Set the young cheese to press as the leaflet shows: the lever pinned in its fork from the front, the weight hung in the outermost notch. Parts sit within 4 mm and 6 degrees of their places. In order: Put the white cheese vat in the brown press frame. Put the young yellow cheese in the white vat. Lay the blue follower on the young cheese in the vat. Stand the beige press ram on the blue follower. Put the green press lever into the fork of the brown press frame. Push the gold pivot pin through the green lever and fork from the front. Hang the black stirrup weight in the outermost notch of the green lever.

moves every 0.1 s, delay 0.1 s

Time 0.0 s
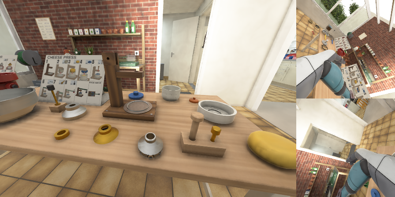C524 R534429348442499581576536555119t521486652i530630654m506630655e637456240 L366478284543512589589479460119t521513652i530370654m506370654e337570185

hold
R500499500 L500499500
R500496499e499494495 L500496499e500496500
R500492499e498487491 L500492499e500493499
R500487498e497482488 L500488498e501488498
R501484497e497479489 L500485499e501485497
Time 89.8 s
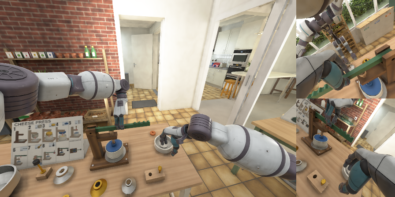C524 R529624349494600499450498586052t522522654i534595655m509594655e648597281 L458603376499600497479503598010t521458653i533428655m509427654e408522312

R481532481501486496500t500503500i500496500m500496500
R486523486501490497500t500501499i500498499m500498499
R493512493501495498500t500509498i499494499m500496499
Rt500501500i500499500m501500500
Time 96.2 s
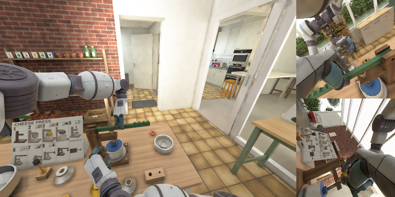C524 R444611333486536592429431516010t522541653i535573655m509568654e579644291 L458602376499600497479503598010t521458653i533428655m509427654e408522312

R464491483520498501500e473505500
R464491492519498501500e474501505
R466492503517498501500e476496510
R472494512514498501500e481493514
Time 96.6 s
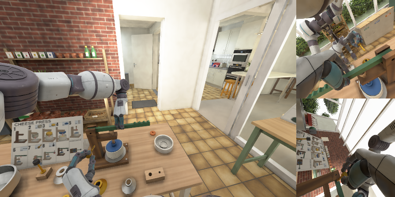C524 R430606327484509598430429495010t522541653i535573655m509568654e567645292 L458603376499600497479503598010t521458653i533428655m509427654e408522312

R483496520i496485494m499490495e490491514
R493500520e498493510
R499498512
R500500503500500500500t503522493i496486495m500491496
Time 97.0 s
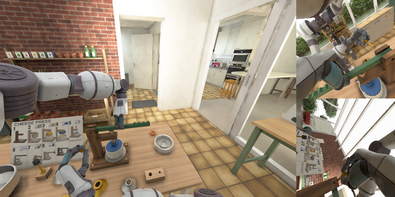C524 R423604334483500599430429488010t522541653i535573655m509568654e565642296 L458602376499600497479503598010t521458653i533428655m509427654e408522311

Rt502517495i497489496m500494497
R500500500
hold
R500500504501499500500t502518494i497488495
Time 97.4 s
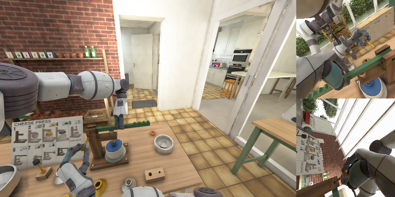C524 R423604334483500599430429488010t522540653i534573655m509568655e565642296 L458602376499600497479503598010t521458653i533428655m509427654e408522312

R500500507
R500501510502498500500t502519494i497487495m500493497
R499501510502498501500
R499501511502499501500t502520494
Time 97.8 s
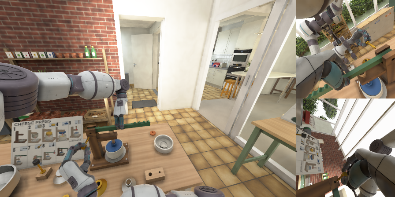C524 R423604337481498598431429485010t522540653i534573655m509568655e566641298 L458602376499600497479503598010t521458653i533428655m509427654e408522312

R499501509502499500500m499492496
R499501506t502521493i498486495
hold
R500500500t502522493
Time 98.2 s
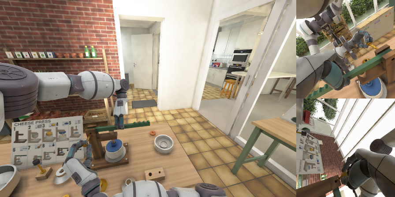C524 R422605340480496598431430483010t522540653i534573655m509568654e567640299 L458602376499600497479503598010t521458653i533428655m509427654e408522312

hold
hold
R500500501
R499499503t502517495i497488496m500494498
R499499505499501501500e498497503
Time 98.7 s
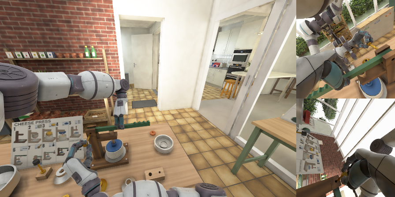C524 R422605341480496598431430483010t522541653i535573655m509568654e567640299 L458602376499600497479503598010t521458653i533428655m509427654e408522312

R499499506m500494497e498497503
R499500506
R499500506
R499500506
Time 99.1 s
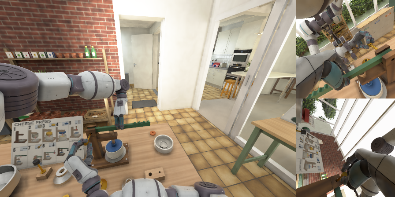C524 R422605343481497598432429484010t522540653i534573655m509569655e566639300 L458603376499600497479503598010t521458653i533428655m509427654e408522312

R499499506
R499500506
R499499506t502519494i497487495m499493497 Lt503478493i498512496
R499500506
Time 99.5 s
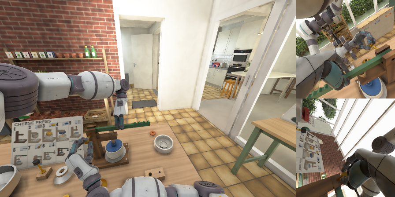C524 R422605345481497598432429484010t522540653i534573655m509569655e566638301 L458603376499600497479503598010t521458653i533428655m509427654e408522312

R499500506
R499500506
R499499506t502517495m500494498
R499499506
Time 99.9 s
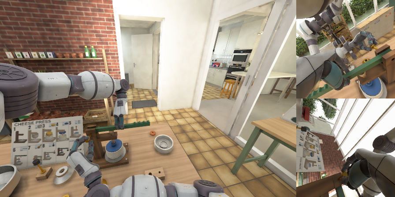C524 R421605348481497598432429484010t522540653i534573655m509568655e565638301 L458603376499600497479503598010t521458653i534428655m509427654e408522312

R499500505
R499501505
R499501506
R499500506e500496505
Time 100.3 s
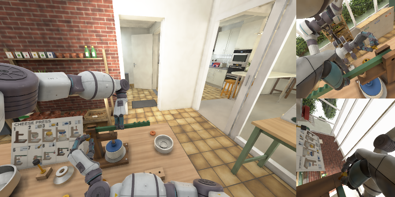C524 R421605350481497598432429484010t522540653i534573655m509568655e565637302 L458603376499600497479503598010t521458653i534428655m509427654e408522312

R499500506
R499500506
R498500506
R498499506
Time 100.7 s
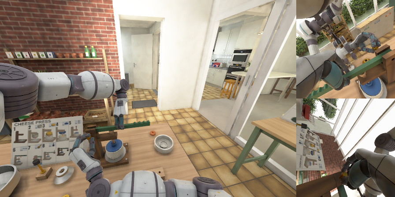C524 R420605353481496598432429484010t522540653i534573655m509568655e564636303 L458602376499600497479503598010t521458653i534428655m509427654e408522312

R499500506
R499500506
R499500506
R499499506
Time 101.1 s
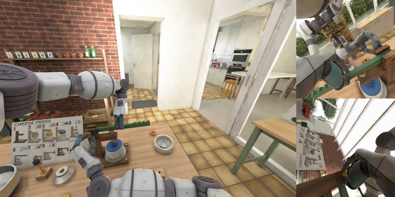C524 R420605355481497598432429484010t522540653i534573655m509568655e564635304 L458602376499600497479503598010t521458653i534428655m509427654e408522312

R499500506
R499500506
R499500506
R499500505
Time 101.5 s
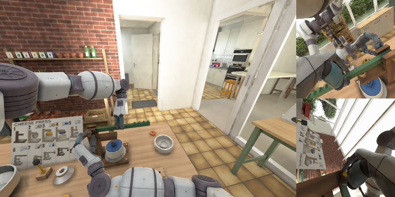C524 R419605357481497598432429484010t522540653i534573655m509568655e564635304 L458602376499600497479503598010t521458653i534428655m509427654e408522312

Rt502520494i497486495m500494497
Rt502523492i497485494m500492496
R500500501t503525491i496484494m499491495
hold
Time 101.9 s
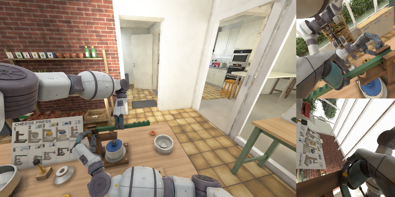C524 R419604358481497598432429484010t522540653i534573654m509568655e563635305 L458602376499600497479503598010t521458653i534428655m509427654e408522312

hold
hold
hold
hold
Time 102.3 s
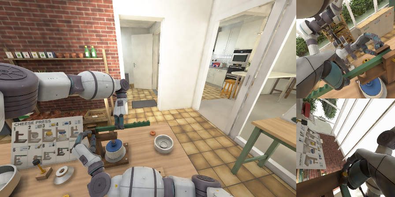C524 R419605358481497598432429484010t522541653i533573655m508568654e564635304 L458602376499600497479503598010t521458653i534428655m509427654e408522312

Rt501514496i499491497m500495498 Lt502488496i499507497m500505498
Rt500501500i500499500m500499500 Lt500499500i500501500m500501500
Rt500499500i500501500m500501500 L500500500t500501500i500499500m500499500
R500500501
Rt500500499i499501500m500501500 Lt500500499i500499500m500499500
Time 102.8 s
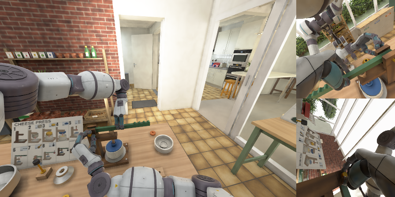C524 R419604358481497598432429484013t522538653i534575655m508569655e564635304 L458602376499600497479503598014t521461654i534427655m509426655e408522312

Rt500499500m500501500 Lt500500499i500499500m500499500
Rt500496500i499504500m500505500 Lt500504500i500495500m500495500
Rt500491500i500508499m500514499 Lt500508500i500491499m500492499
Rt499487500i500512499m500516499 Lt500509500i500489499m500490499
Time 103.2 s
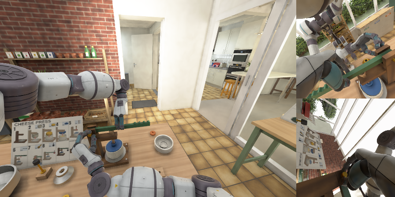C524 R419604358481497598432429484017t522537653i533577655m508572655e563635304 L458602376499600497479503598019t521463653i534424655m509423655e408522312

Rt499488500i501507500m501512500 Lt500506500m500493500
Rt499491500 Li500496500
Ri500499500m501501500 Lt501500500
Rt500498500i500499500m500499500
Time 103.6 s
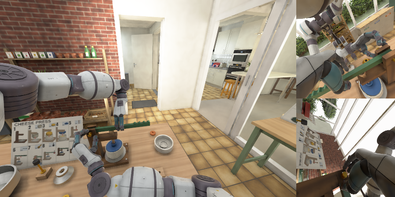C524 R419605358481497598432429484042t521524653i534586655m509586654e563635304 L458602376499600497479503598035t521470653i534414654m509415654e408522312

Rt500504501
Rt501507500
hold
Rt501505500
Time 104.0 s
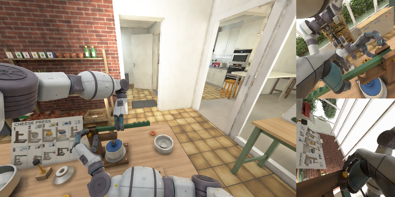C524 R419605358481497598432429484038t521527653i534585655m509585654e563635304 L458602376499600497479503598034t522469653i534414654m509414654e408522312

R499500498t501503500i500499500 L500499500
R501500490t501507499i500497499m500498499 L500490500
R503500480t501512498i499494499m500495499 L499478500
R506500471t500502500i500501500m500501501e503506493 L495468496501498500500e493481492
R507497466m500502501e505508490 L490464490503496501500e484474485
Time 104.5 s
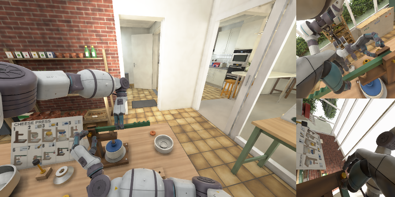C524 R420605353481497598432429484026t522535652i533581654m509582653e565637302 L458597376499600497479503598034t522469653i534414654m509414654e407518310

R507490463e504509490 L480464481505493502500e468469475
R506482460e501509490 L471468473506491502500e456470466
R506473461e498506494 L464470469506490501500e451472460
R506468462e494504495 L463471469505489500500e453476459
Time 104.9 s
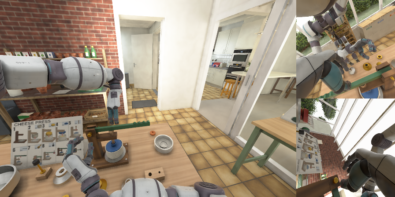C524 R423600338480497598432429484034t521531653i533585654m509585654e565640299 L449583368496600504469495595034t522469653i534414654m509414654e392506298

R506467464e491504496 L463472471503489500500e457482459
R506467466e489503497 L462473472501490499500e461487460
R505473473 L462474473499490498500e464491462
R503480480 L461473473497490498500e463505466
